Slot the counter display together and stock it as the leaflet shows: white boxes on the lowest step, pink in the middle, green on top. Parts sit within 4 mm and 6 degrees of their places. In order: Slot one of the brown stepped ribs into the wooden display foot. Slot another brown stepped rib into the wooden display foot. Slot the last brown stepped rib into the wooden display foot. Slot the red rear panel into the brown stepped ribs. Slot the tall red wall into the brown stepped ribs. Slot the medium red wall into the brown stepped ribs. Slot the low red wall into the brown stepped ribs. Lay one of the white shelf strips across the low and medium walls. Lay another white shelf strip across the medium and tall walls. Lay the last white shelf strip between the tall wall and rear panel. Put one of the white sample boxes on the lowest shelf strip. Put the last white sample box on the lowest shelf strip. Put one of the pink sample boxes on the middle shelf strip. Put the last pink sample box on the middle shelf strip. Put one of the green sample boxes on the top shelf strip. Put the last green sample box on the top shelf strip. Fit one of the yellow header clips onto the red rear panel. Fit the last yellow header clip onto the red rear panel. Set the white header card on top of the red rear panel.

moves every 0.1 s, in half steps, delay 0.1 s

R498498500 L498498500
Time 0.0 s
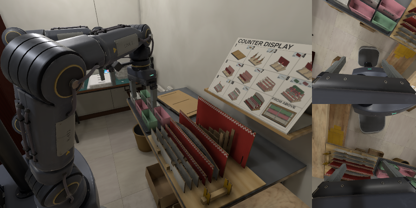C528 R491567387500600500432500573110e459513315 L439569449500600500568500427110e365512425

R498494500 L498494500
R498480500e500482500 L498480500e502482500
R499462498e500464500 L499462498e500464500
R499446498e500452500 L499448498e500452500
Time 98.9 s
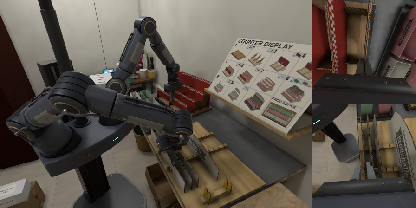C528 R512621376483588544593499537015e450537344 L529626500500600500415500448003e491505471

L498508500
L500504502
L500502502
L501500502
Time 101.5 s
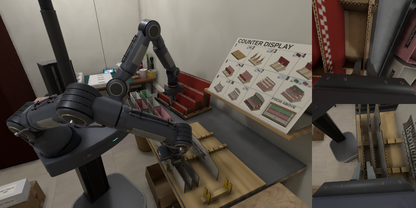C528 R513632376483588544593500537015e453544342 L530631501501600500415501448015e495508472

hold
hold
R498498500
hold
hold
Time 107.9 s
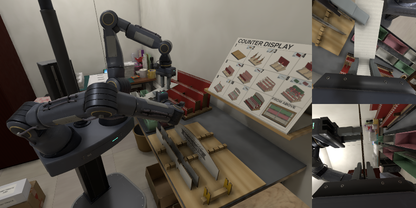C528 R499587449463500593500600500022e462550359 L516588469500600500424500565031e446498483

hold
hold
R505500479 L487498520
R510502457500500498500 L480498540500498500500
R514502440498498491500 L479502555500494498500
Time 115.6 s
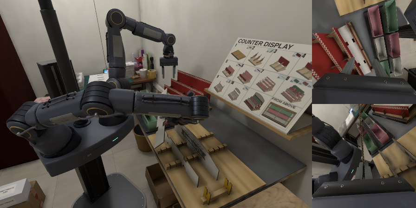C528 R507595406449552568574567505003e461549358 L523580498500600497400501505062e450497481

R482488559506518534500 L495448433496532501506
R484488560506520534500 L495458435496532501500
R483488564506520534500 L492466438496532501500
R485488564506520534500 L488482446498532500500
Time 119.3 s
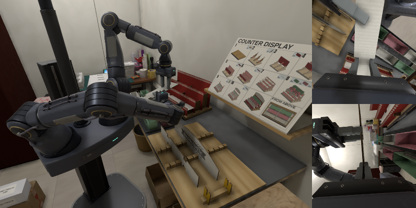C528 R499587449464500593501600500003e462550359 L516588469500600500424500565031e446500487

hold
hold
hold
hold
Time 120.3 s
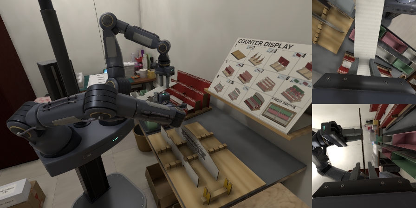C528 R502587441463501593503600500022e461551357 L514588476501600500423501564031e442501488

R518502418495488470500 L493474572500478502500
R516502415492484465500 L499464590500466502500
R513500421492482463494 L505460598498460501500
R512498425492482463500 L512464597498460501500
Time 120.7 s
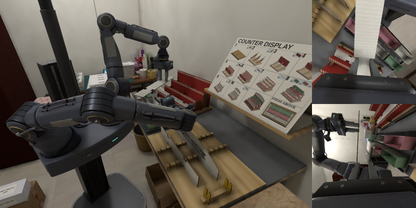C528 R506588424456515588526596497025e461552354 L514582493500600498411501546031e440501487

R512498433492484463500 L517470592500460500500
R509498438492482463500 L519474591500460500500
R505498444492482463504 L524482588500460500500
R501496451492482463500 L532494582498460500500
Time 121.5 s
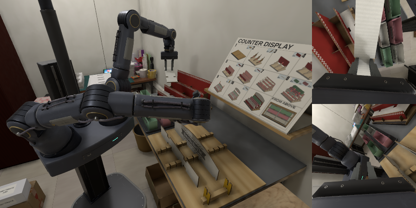C528 R509588403452547574569572500019e460549355 L527579525500600497400500493031e480499468

R498500473494480464497 L534538545502460499500
R502504476492480465500 L525544535502460499500
R504510474492480465500 L517552523502460499500
R508516473494480466500 L513558515502462499500
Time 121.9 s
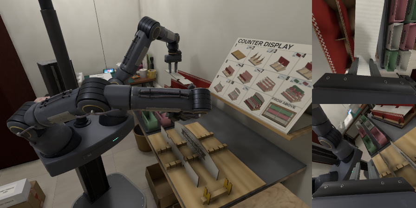C528 R510589398456562565585553508022e459544356 L534588533501600499406500465031e498508466

R513526470494480464500 L508574508502468500500
R518534469492480465500 L502590507502476500500
R522544468490480465500 L498592501502484500500
R526554467490480465500 L496574499e534532504
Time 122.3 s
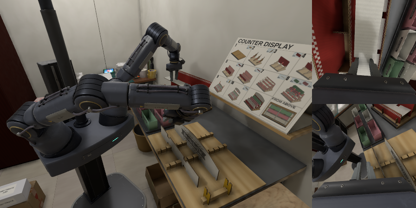C528 R515596392464575555593531519016e458542356 L535606534500600500414500448031e507516468

R529562466492480465500 L497542497
R534568463492480465500
R535570465493480468500 L498500500
R532566469495482470500
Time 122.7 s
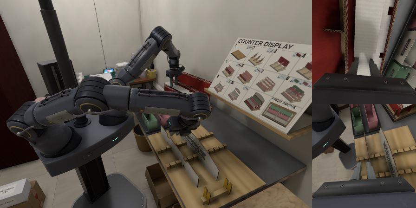C528 R522610385476585547594509532016e459545355 L535611534501600500415501448031e509518468

R524560477495488476500
R511548488
R502532499499498496500
hold
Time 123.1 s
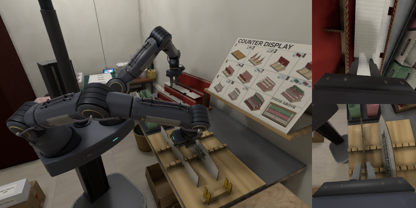C528 R526621381482588544593500537016e460549354 L535611534501600500415501448031e509518468

hold
R496498499
hold
R496512499 L501500502
R498536500 L508504508
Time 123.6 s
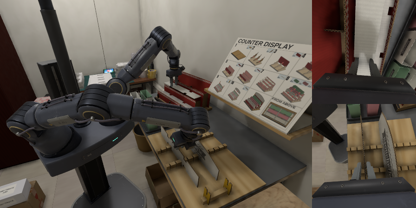C528 R526621381483588544593500537016e460549353 L535611534501600500415501448031e509518468

R498552500 L512508511
R498552500 L510508509
R496538499 L505510505
R496518499 L500514502
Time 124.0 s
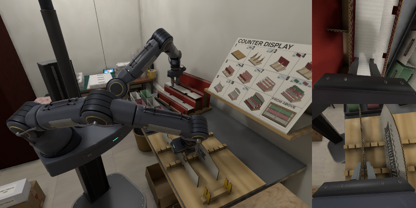C528 R526631381482588544593500537016e462555353 L538613536500600500415500448031e512521470

L496520501
L496522501
L496522499
L496518499
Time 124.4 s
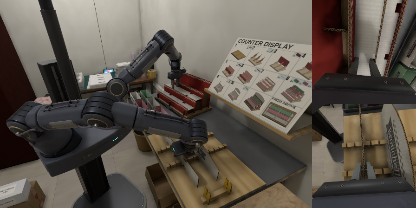C528 R526633381482588544593500537016e462555353 L538618536500600500415500448031e513523471

L496512499
hold
hold
hold
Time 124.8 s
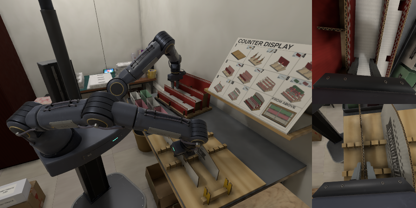C528 R526633381482588544593500537016e462555353 L538620536500600500415500448031e514524471

R496498499500502500485 L498498500500500500515
L498498500500500500504
hold
L496498501
hold
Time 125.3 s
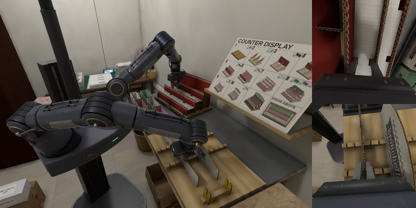C528 R526632381483588544593500536004e462555353 L538620536500600500415500448038e514524471

hold
hold
hold
hold
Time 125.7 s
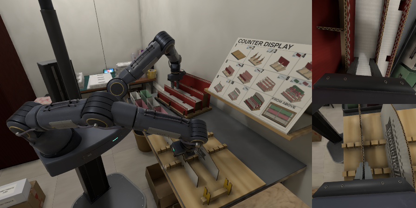C528 R526633381483588544593500536003e462555353 L538620536500600500415500448035e514524471

hold
hold
R498476500
R498450501
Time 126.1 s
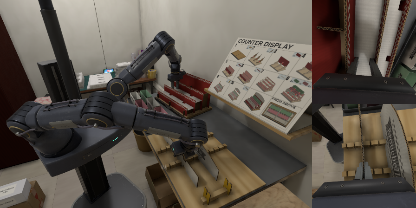C528 R526631381483588544593500537003e461554353 L538620536500600500415500448035e514524471

R495422505501502502500
R488410507504506509500
R480410514507512520500
R474416523510518527500
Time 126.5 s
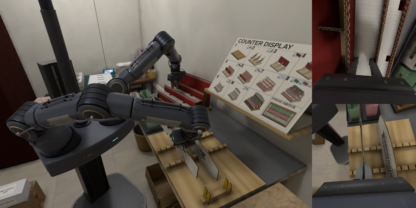C528 R524614383479586547594505532003e460548354 L538620536500600500415500448035e514524471

R470428530511520531500
R468436531511520533500
R466446537512520534500
R466454541512520534500
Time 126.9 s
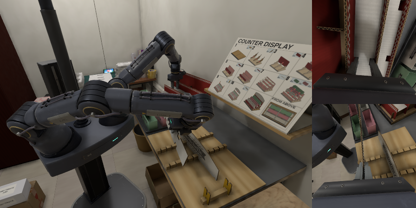C528 R519601389468576557595525520003e459547355 L538620536500600500415500448035e514524471

R468460546510520535500
R470466548508518535500 L498494500
R471474551508516535500e503510503 L498476501
R471476553508518537500e504510501 L496456501
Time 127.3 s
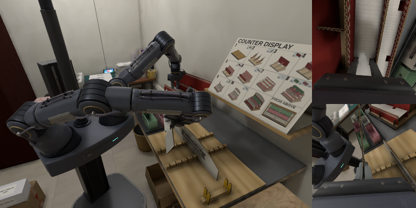C528 R513594399459563566587548510003e460546356 L538618536500600500415500448035e513523471

R473482553506518536500e507508506 L494444499499502498500
R474484558506516536500e504506509 L494438492499506498507
R475488560506516536500e506508508 L488426483496516499500e468462486
R475492562506516536500 L484412472494528499517e454452485
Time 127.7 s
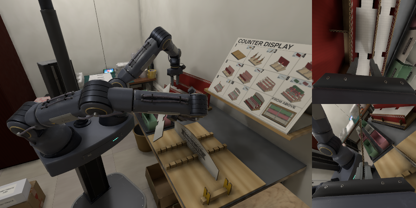C528 R508591411452548573573569502003e460547357 L537606535501600499412501453035e507517469

R477494560506516536500 L481408467495536497500e442448486
R481494561508516537500 L482410465497540497520
R484494560508516537500 L483422461500540500500
R482492559508516535500 L482434455503538503507
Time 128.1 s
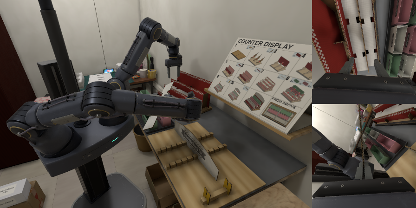C528 R505590424450532581552586499003e461549358 L534588528502600497402501478061e493505466

R482492559506518534500 L479450443504538501500
R482492559506518534500 L475464434504538501500
R484488558506516534500 L472480428502538500500e354478586
R486488558506516534500 L473488422502540500500
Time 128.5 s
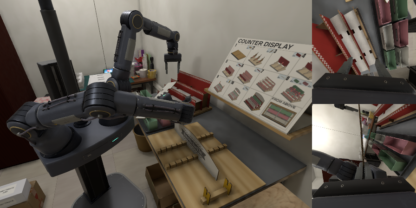C528 R501588436454516587529596498003e461549358 L530581514501600499400501505069e467497475

R488490559506516534500 L470490417502540499500
R487494554506516534500 L471494407502540500500
R487494544504514528500 L470498402502540500500
R489494530502510519500 L468500402500540500500
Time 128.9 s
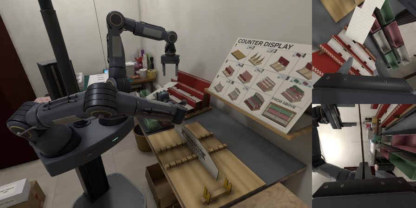C528 R499587447462502592505600500003e461550359 L525580496501600501406501533069e449500487

R492494517502506511500 L464500399498540500500
L463502399498538501500
L467504408500534502500
L473508422500530500500
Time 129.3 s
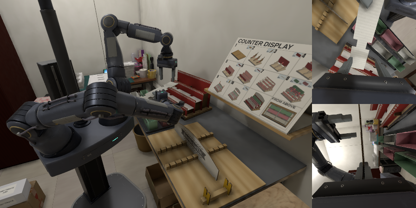C528 R499586449464500593500600500003e461549359 L518580476501600501418500557069e443503492

L482516446498520500500
L490520473498510501500
L496516493
hold
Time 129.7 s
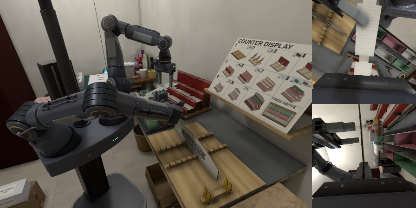C528 R499587449464500593500600500003e461549359 L516584469500600500424500565069e444503492

hold
hold
hold
L498506501
L498512501
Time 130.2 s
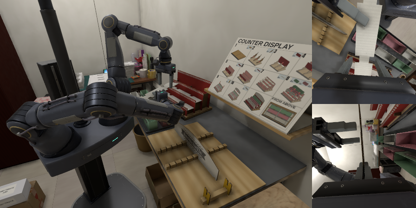C528 R499587449464500593500600500003e461549359 L516584469500600500424500565069e444503492

L498516501
L498516500
L496510499
hold
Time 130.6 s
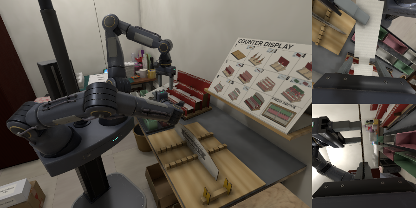C528 R499587449464500593500600500003e461549359 L516588469500600500424500565069e446502491

L496498501
L496498501500500498460
L498498500500500498460
L498498500500500500460
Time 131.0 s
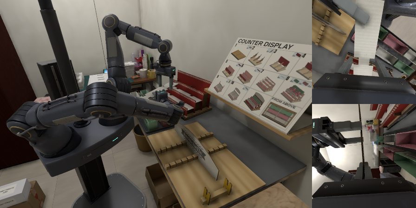C528 R499587449464500593500600500003e461549359 L516588469501600500424501565068e445502492

hold
L496498499500500500460
L496498499500500500461
hold
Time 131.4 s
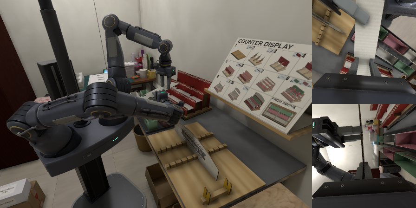C528 R499587449464500593501600500003e461549359 L516588469500600500424500565031e445502492

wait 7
L496500499
hold
hold
L496498499
hold
R498498501500500500519
hold
hold
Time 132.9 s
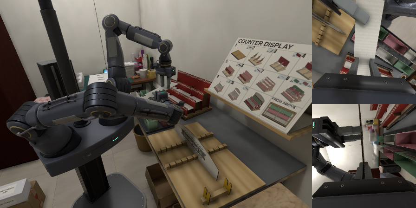C528 R499587449464500593500600500003e461549359 L516588470500600500424500564031e446502492

hold
hold
hold
hold
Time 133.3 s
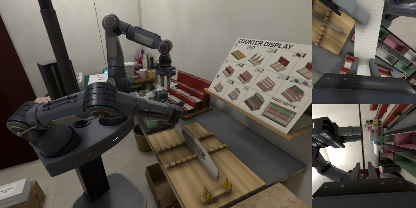C528 R499587449464500593500600500022e461549359 L516588469500600500424500565031e446502492

R496500499
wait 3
R505498481 L489498520
R511498462 L482498539
R508502450 L480496549500496500500
